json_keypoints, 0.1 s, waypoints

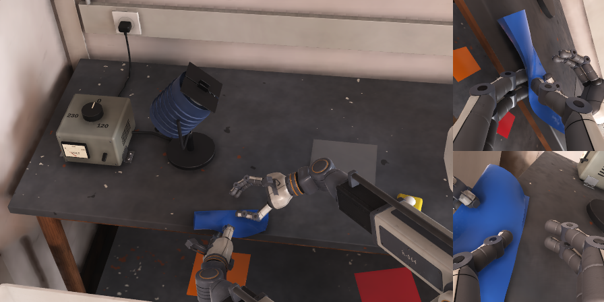R 698 -47 22, 53 73 -43, 84 -42 34, 39, tips 0 -28 145, 12 28 146, -12 28 146. L 645 41 16, 69 -59 -42, -6 -62 78, 0, tips 0 11 147, 12 -7 149, -12 -6 148. Camera -282 581 1453, 59 -36 -73, -57 -82 -6
{"right": {"points": [634.3, -134.0, 73.7, 673.3, -34.2, 12.1, 723.2, -59.0, 31.9], "thumb": [0.0, -28.3, 145.2], "index": [11.5, 28.0, 146.5], "middle": [-11.5, 27.7, 146.5]}, "left": {"points": [562.7, 111.6, 66.4, 644.6, 34.4, 23.5, 645.8, 47.0, 7.8], "thumb": [0.0, 10.7, 147.3], "index": [11.5, -7.0, 148.6], "middle": [-11.5, -6.1, 148.2]}}

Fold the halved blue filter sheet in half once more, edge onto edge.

{"right": {"points": [633.8, -133.6, 72.7, 671.6, -33.6, 10.0, 724.0, -59.5, 31.1], "thumb": [0.0, -30.7, 145.9], "index": [11.5, 27.6, 146.7], "middle": [-11.5, 28.1, 146.5]}, "left": {"points": [561.9, 111.4, 67.6, 642.6, 33.2, 24.4, 645.7, 47.3, 9.6], "thumb": [0.0, 3.2, 145.2], "index": [11.5, -0.1, 146.1], "middle": [-11.5, -0.3, 146.1]}}
